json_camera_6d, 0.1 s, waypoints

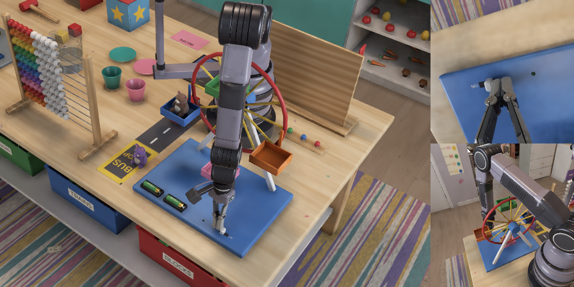R 7 185 1225, -9 83 56, -81 -38 44, 0. Camera 1008, 6 -73 -68
{"arm": {"position": [0.007, 0.185, 1.225], "rotation": [-0.580, 0.412, -0.702, -0.810, -0.383, 0.444], "gripper": 0.000}}

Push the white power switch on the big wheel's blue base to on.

{"arm": {"position": [0.016, 0.190, 1.220], "rotation": [-0.580, 0.411, -0.703, -0.810, -0.383, 0.444], "gripper": 0.000}}
